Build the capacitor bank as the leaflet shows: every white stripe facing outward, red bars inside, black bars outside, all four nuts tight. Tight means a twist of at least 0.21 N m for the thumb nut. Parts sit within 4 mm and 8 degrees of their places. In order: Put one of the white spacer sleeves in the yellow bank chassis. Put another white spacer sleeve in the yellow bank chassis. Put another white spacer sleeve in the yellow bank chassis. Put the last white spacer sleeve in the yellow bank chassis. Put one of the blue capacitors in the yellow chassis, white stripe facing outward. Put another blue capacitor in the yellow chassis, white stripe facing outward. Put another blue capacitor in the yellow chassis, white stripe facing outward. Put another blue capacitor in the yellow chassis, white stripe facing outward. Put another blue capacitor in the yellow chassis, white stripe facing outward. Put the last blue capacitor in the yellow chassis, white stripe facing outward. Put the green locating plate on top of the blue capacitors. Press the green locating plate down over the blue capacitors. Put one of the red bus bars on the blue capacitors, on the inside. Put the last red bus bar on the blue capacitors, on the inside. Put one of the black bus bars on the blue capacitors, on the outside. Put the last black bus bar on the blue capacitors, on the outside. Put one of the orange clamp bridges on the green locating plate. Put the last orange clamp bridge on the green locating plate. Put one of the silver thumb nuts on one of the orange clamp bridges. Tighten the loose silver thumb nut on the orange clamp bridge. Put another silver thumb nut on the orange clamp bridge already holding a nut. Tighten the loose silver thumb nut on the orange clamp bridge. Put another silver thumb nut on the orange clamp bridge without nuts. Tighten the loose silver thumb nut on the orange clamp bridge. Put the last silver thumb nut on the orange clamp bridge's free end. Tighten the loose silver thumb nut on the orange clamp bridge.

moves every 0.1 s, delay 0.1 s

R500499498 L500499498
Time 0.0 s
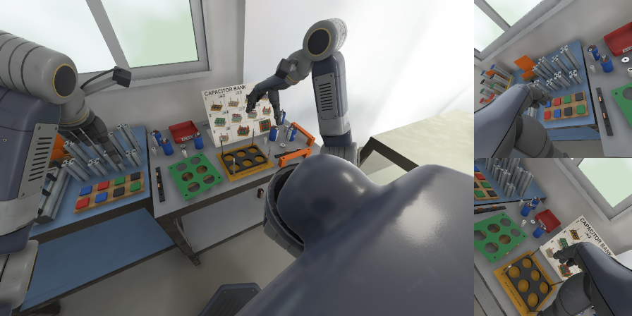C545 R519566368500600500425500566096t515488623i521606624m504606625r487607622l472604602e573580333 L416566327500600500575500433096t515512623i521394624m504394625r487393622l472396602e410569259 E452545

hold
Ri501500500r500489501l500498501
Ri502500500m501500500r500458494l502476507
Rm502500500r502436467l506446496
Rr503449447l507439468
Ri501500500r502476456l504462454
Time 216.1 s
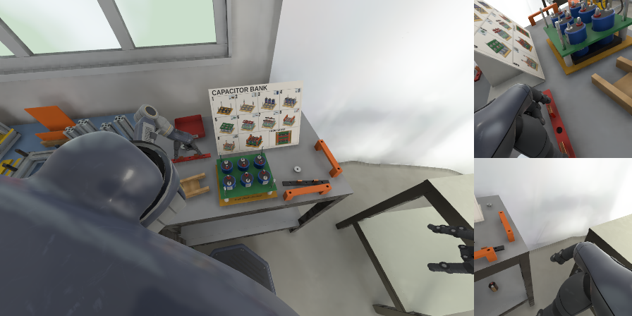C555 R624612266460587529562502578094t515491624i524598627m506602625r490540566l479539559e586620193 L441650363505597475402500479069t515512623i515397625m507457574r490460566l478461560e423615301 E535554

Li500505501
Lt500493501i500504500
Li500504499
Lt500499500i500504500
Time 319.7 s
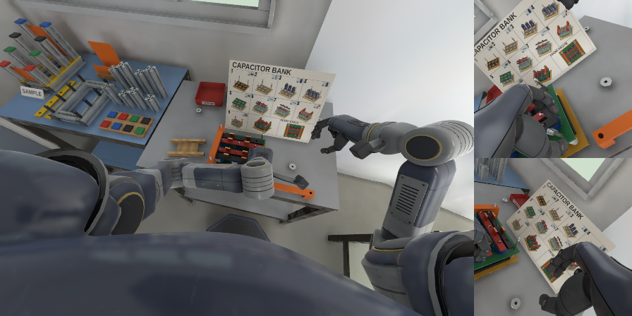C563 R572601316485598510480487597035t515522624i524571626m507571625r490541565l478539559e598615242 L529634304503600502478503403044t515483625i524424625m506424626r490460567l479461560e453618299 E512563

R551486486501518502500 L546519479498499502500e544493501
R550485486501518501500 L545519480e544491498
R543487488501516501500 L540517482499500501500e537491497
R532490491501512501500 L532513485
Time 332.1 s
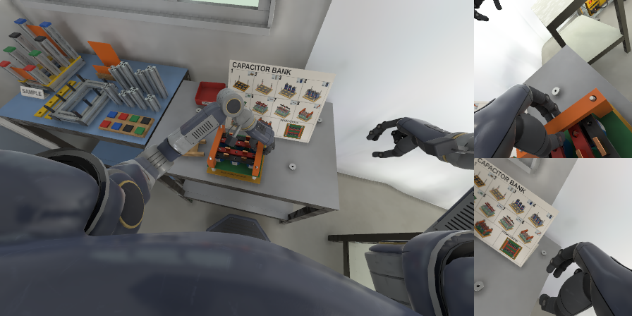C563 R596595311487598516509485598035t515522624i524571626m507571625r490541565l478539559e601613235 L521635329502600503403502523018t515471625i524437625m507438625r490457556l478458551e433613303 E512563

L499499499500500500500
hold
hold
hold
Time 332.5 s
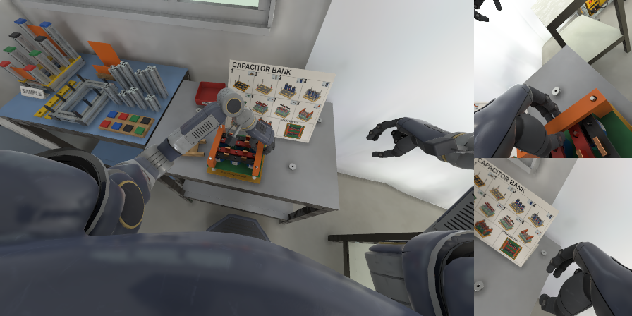C563 R596595311486598516509485599035t515522624i524571626m507571625r490541565l478539559e601613234 L521635329502600502403501523019t515471625i524437626m507438625r490457556l478458551e433613303 E512563

L498499498500500500500
hold
L499499499t502479493i498508497
L499498499499500501500
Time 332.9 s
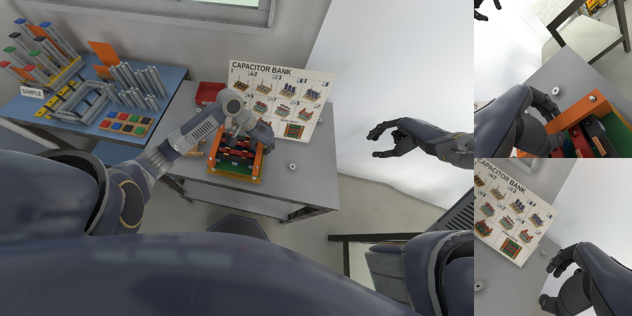C563 R596595311487598516509485598035t515522624i524571626m507571625r490541565l478539559e601613234 L521635329502600502403501523019t515471625i524437626m507438625r490457556l478458551e433613303 E512563

L498497498
L499497499500500501500
L500497500501500503500
L500499500
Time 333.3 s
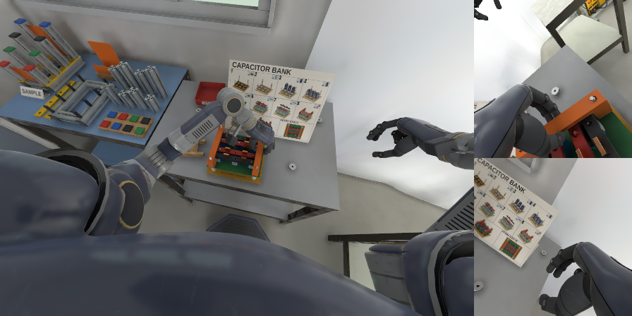C563 R596595311487598516509485598035t515522624i524571626m507571625r490541565l478539559e601613234 L521634329500600502403500523019t515471625i524437625m507438625r490457556l478458551e433612305 E512563

L499502499
L499504499
L499503500
L499503500
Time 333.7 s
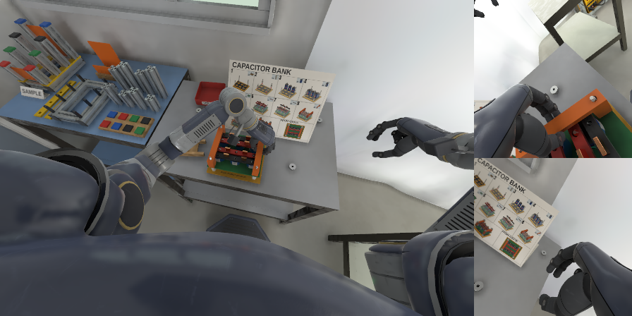C563 R596595311487598516509485598035t515522624i524571626m507571625r490541565l478539559e601613234 L521635329498600502403498523019t516471625i524437625m507438625r490457556l478458551e434612305 E512563

L498504499
L499505499
L499507500
hold
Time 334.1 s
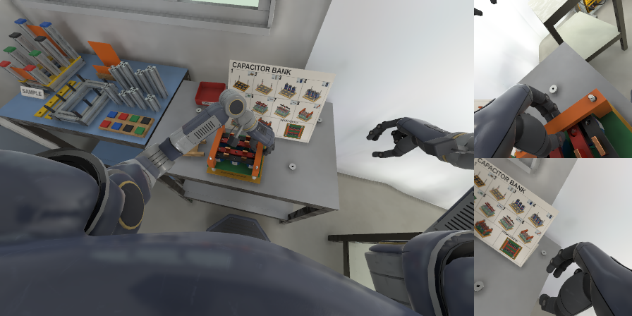C563 R596595311487598516509485598035t515522624i524571626m507571625r490541565l478539559e601613235 L521637329498600502403498523019t516471625i524437625m507438625r490457556l478458551e434613304 E512563

hold
L499499499
hold
hold
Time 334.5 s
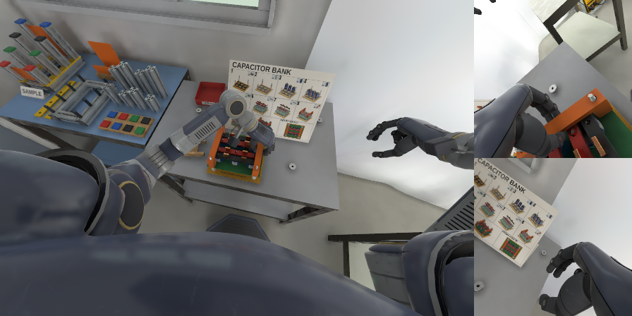C563 R596595311487598516509485598035t515522624i524571626m507571625r490541565l478539559e601613234 L521637329498600502403498523018t516471625i524437625m507438625r490457556l478458551e434613304 E512563

hold
hold
L499499499
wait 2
L499500499t501484495i500506498m499509496
L499501499t500495499i500502500m499503499
L498501499t500501500i500499500m500499500
L498502499t500502500i499498500m500498500
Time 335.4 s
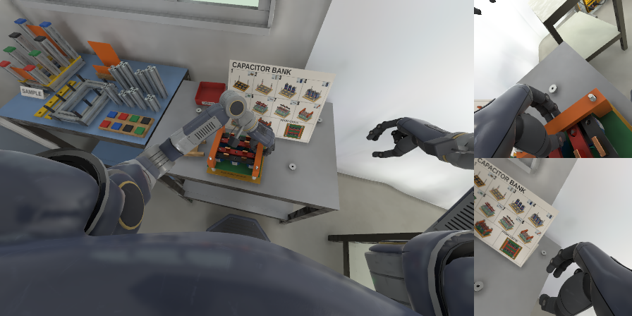C563 R596595311487598516509485598035t515522624i524571626m507571625r490541565l478539559e601613234 L521637329499600502403498523021t516472625i524436625m507437625r490457556l478458551e434613304 E512563

Lt500503500i500497500m501497500
Lt500504500i500496500m500496500
Lt500505500i500494500m500493500r500501502l500501504
L499499499r500502506l500501503
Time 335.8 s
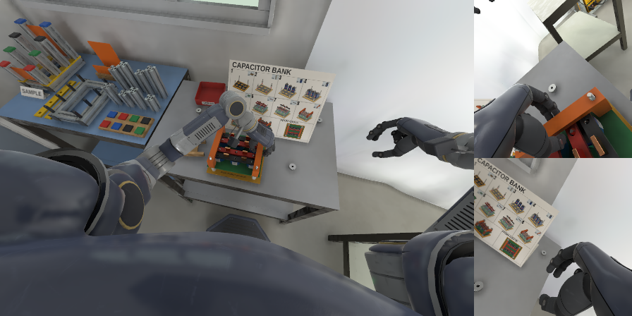C563 R596595311487598516509485598035t515522624i524571626m507571625r490541565l478539559e602613234 L521638329498600502403498523029t515476625i524431625m507432625r490458557l478459551e434613303 E512563

Lt500502500r500501504l501502506
Ll500500503
Lr500500502l500500503
Lm499500500l500500502
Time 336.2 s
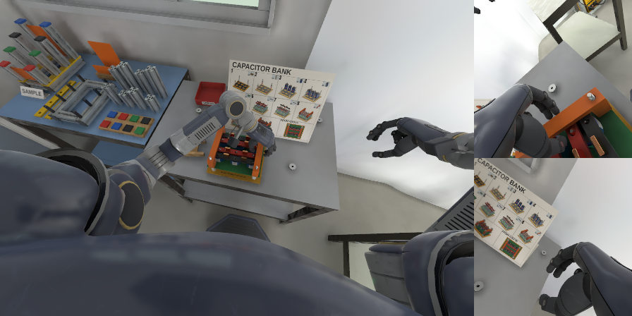C563 R596595311487598516509485598035t515522624i524571626m507571625r490541565l478539559e601613234 L521638329498600502403498523035t515478625i524429625m507428625r490459561l478460557e434613303 E512563

L499498499r500500502
L499490499r500500502
L499480499r500500502l501500501
L499472500r500500502
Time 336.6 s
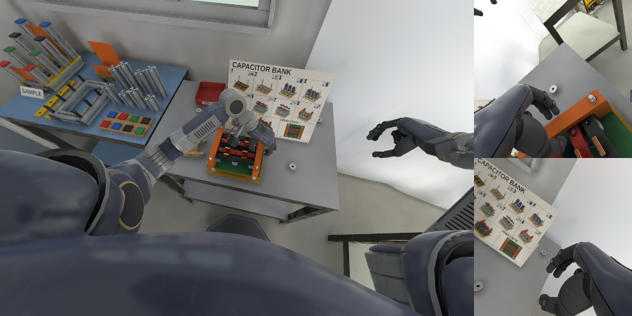C563 R596595311487598516509485598035t515522624i524571626m507571625r490541565l478539559e602613234 L521632329498600502403498523035t515478625i524429625m506428625r490459564l478460559e434612305 E512563

L499468500
L499472500r500501501l500501501
L499479499r500501501
L498488499
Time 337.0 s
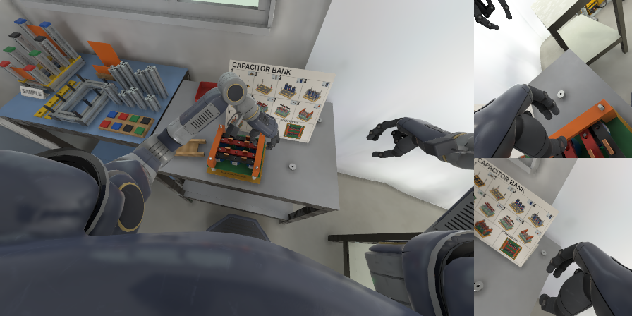C563 R596595311487598516509485598035t515522624i524571626m507571625r490541565l478539559e601613234 L521622329498600502403498523035t515478625i524429625m506428625r490460565l478461560e435607311 E512563

hold
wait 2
Li500498501m500501500
Lt500507501i499490502m500508496
Lt500520501i496478501m499522479
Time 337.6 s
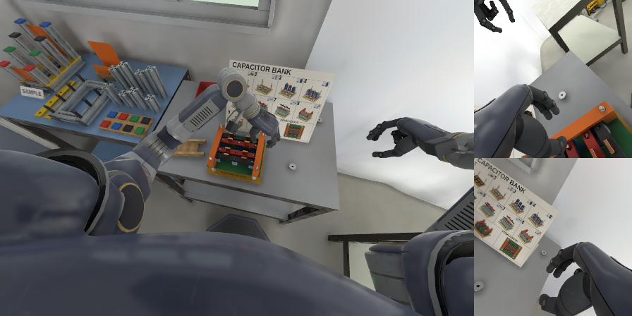C563 R596595311487598516509485598035t515522624i524571626m507571625r490541565l478539559e601613234 L520621329498600502403498523037t515479625i523425626m506430624r490460566l478461560e435606311 E512563

Lt500529499i496472498m500527459
Lt500527497i494476496m501519459
Li495487497
Lm500500488
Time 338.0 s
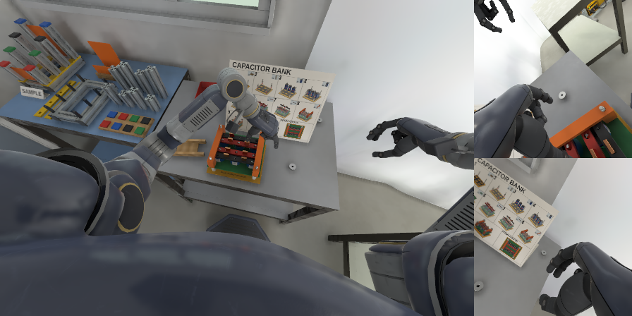C563 R596595311487598516509485598035t515522624i524571626m507571625r490541565l478539559e601613234 L520621329498600502403498523069t515510623i517395624m506457580r490460566l478461560e435606311 E512563

hold
Lm500499497
L504502499500498500500t500486502i499508502
L512506498500494500500t500483502i500511502
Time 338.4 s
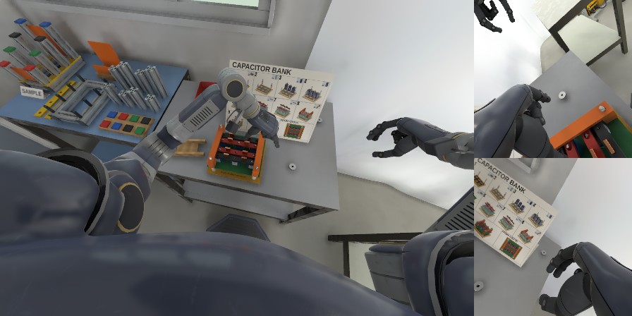C563 R596595311487598516509485598035t515522624i524571626m507571625r490541565l478539559e602613234 L521621329498600502402498522068t515510623i515396624m506456575r490460566l478461560e436607311 E512563

L522511495500490500500t500485501i500512501
L531516493500486499500t500489500i500512500
L537520492500484499500t500489500i500510500e518506497
L539523493500483499500t500494500i500511500e521505498
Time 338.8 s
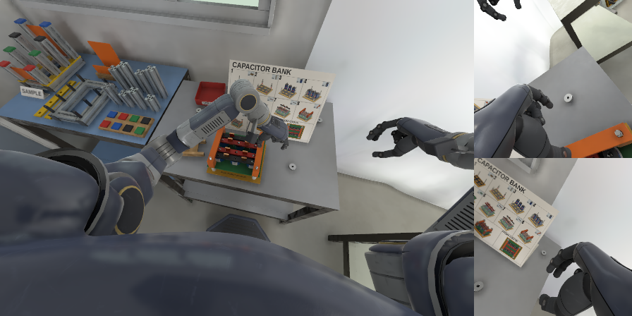C563 R596595311487598516509485598035t515522624i524571626m507571625r490541565l478539559e601613234 L534628327498600501400498503042t515491625i515412626m506456575r490460566l478461560e442609310 E512563

L538527494500483499500t500495500i500510500
L535531493500484499500t500497500i500504500
L532535493500485499500i500504500
L530536493500485498500t500498500
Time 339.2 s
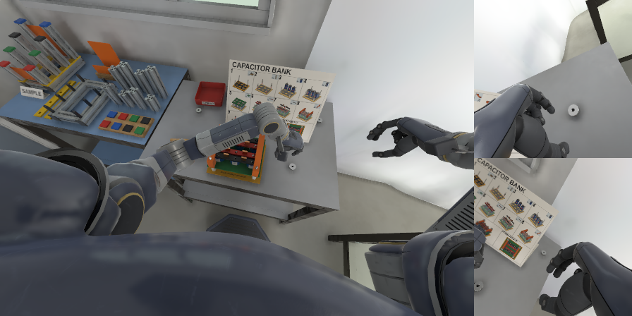C563 R596595311487598516509485598035t515522624i524571626m507571625r490541565l478539559e601613234 L550641325498600500402498479032t515486625i515421626m506456575r490460566l478461560e452612307 E512563

L526533494501487498500t500500499
L521527496501490499500t500493499i500509499m500500498r500500499l501500499
L514518497501493499500t500499500i499500500m500500499r500500501l501500500
Li500498500
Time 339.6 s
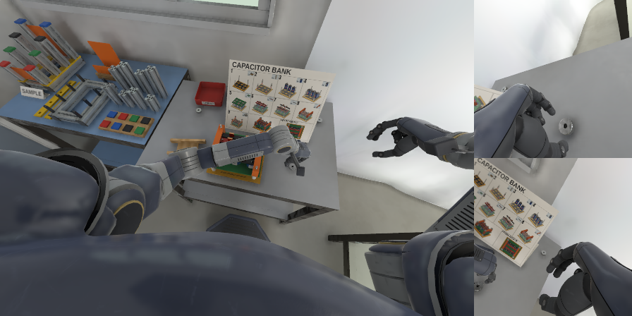C563 R596595311487598516509485598035t515522624i524571626m507571625r490541565l478539559e601613235 L560654323500600500407500464026t515482624i515426625m506456573r490460566l479461559e459614304 E512563

Lm500500501r500500501
L498499500500500500500
hold
hold
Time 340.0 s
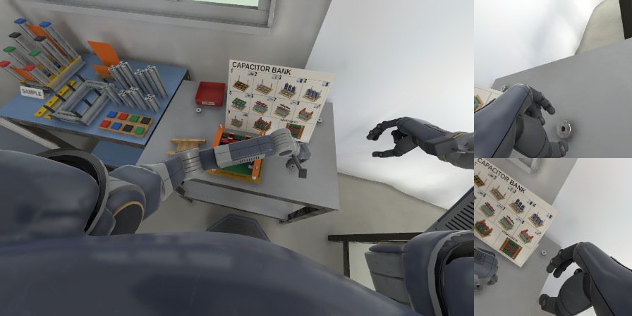C563 R596595311487598516509485598035t515522624i524571626m507571625r490541565l478539559e602613235 L560654323500600500407500464030t515484625i515423626m506456574r490460566l479461560e459615303 E512563

L499507499
L499515499
L498517499
L498513500
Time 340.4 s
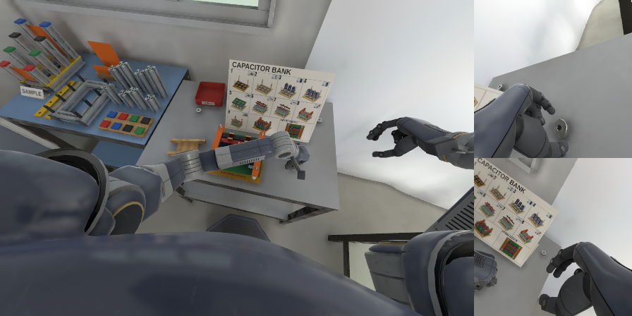C563 R596595311486598516509485598035t515522624i524571626m507571625r490541565l478539559e601613235 L560659323500600500407500464030t515484625i515423626m506456574r490460566l479461560e459616302 E512563

L499508500
hold
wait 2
L498498500
hold
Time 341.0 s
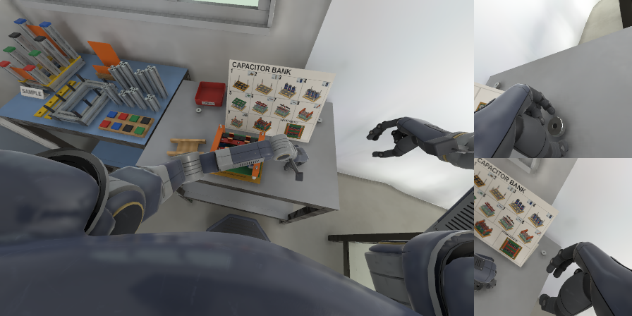C563 R596595311487598516509485598035t515522624i524571626m507571625r490541565l478539559e601613235 L560661323500600500407500464030t515484625i515423626m506456574r490460566l479461560e459616301 E512563

L498499500
hold
L499500499
L499500499
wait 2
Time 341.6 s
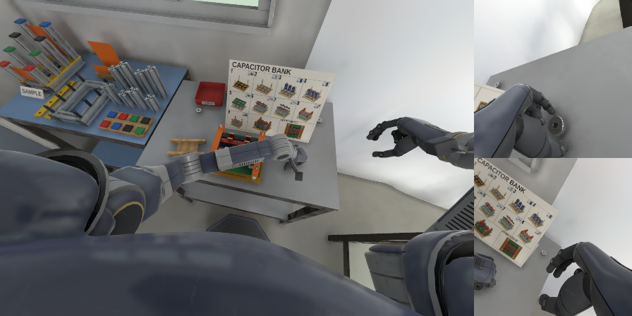C563 R596595311487598516509485598035t515522624i524571626m507571625r490541565l478539559e601613235 L560661323500600500407500464030t515484625i515423626m506456574r490460566l479461560e458616301 E512563

Lt500494500i500505500
hold
Lt500494500i500505500
Lt500495500i500505500
Lt500496500i500505500
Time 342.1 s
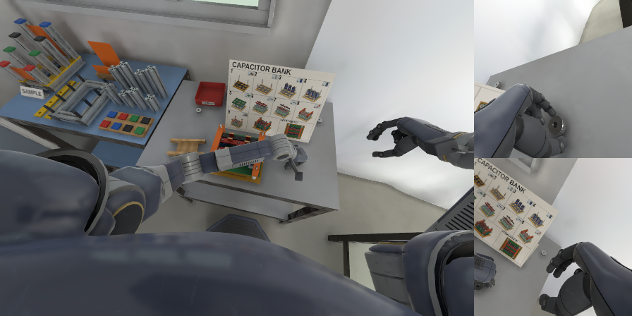C563 R596595311487598516509485598035t515522624i524571626m507571625r490541565l478539559e601613235 L560661323500600500407500464020t515478625i515428626m506456574r490460566l479461560e458616301 E512563

Lt500496500i500505500
Lt500495500i500506500
Lt500495500i500506500
Lt500497499i500504499
Lt500492498i501509498m500500498r500499498l500499499
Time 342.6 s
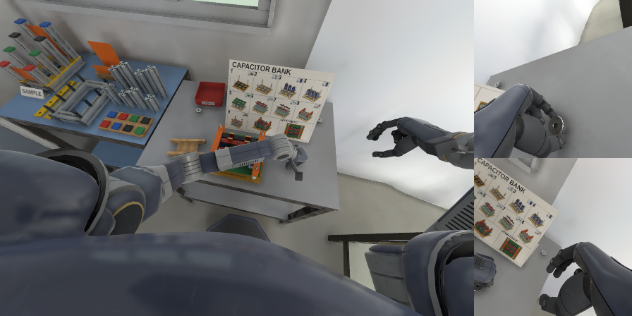C563 R596595311487598516509485598035t515522624i524571626m507571625r490541565l478539559e601613235 L560661323500600500407500464015t515474625i515433626m506456574r490460566l479461560e458616301 E512563

Lt501487496i502514496m500500497r500500497l500500497
Lt501485496i502514496m500500497r500500497l501500497
Lt501484496i502516496m500500497r500500497l501500497
Li502516495m500500497r500500497l501499497
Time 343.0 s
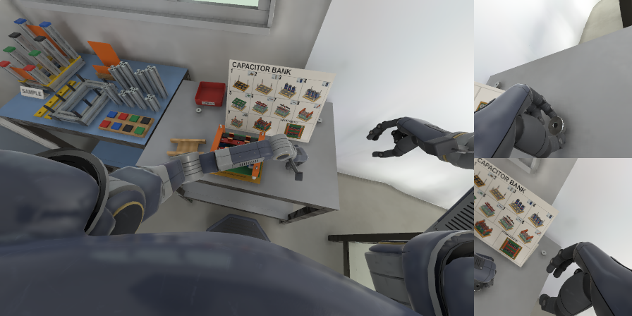C563 R596595311487598516509485598035t515522624i524571626m507571625r490541565l478539559e601613235 L560661323500600500407500464013t515473624i515434626m506456571r490460563l479461557e458616301 E512563

Lm500500497r500500497
Lm500500497r500500497l500500498
Li502515496m500500497r500500497l500500498
hold
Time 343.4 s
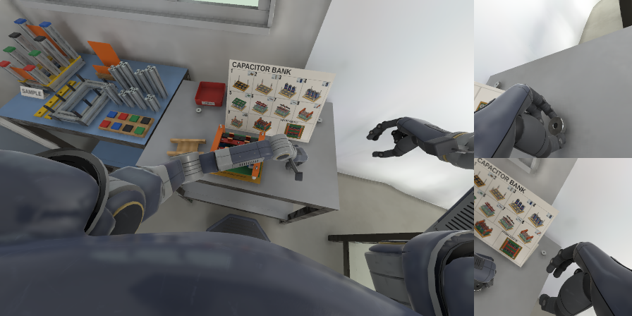C563 R596595311487598516509485598035t515522624i524571626m507571625r490541565l478539559e601613235 L560661323500600500407500464013t515473624i515434626m507456567r490460559l479460553e458616301 E512563

Lm500500497r500499498l500499498
L499494500e500496504
L498486500e500495507
L493476504500497500500m500499498r500499499l500499499e497496506
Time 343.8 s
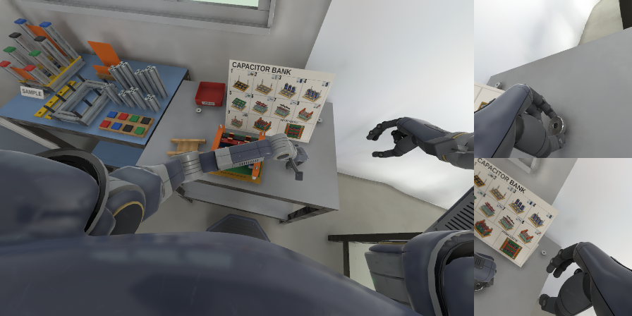C563 R596595311487598516509485598035t515522624i524571626m507571625r490541565l478539559e601613234 L560658324500600500407500464013t515473624i515434626m507456564r490459558l479459552e458615303 E512563

L484469510500492500500e493498504
L477465516500487500500e490498503
L472465519500485500500r499499499e489498503
L470465521500484500500
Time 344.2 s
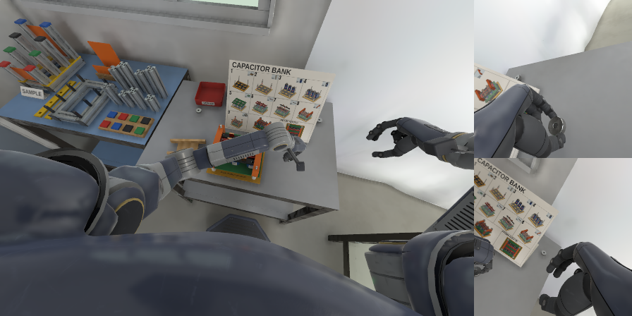C563 R596595311486598516509485598035t515522624i524571626m507571625r490541565l478539559e601613234 L551645330500600500414500449014t515473624i515434626m507455563r490458557l478458551e454615304 E512563

L469465522500484501500
L469466521500484501500
L468467521500483501500
L468471521500483501500
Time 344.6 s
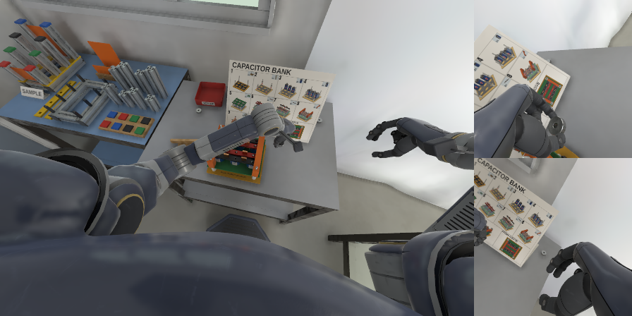C563 R596595311486598516509485598035t515522624i524571626m507571625r490541565l478539559e601613234 L538630339500600500429500429014t515473624i515434626m507455563r490458556l478458551e450614305 E512563

L469479522500483500500
L473488518500485500500
L479494514500488501500e494498503
L486498508500493501500e495498503
